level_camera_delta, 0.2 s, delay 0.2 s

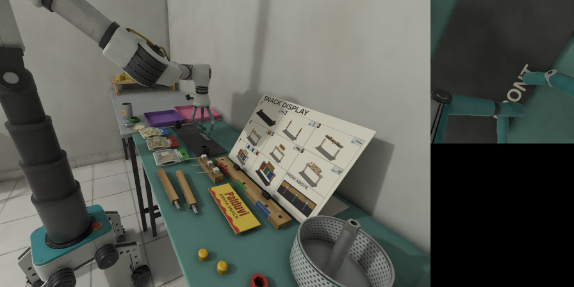R -54 411 931, -1 100 0, 87 1 49, 51, tips 0 23 175, 31 18 200, -31 19 200. Base. Camera 441, 2 45 89, 100 -4 0

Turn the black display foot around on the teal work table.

R501477495499494500511t500518488i500500500m500500500 B500500500
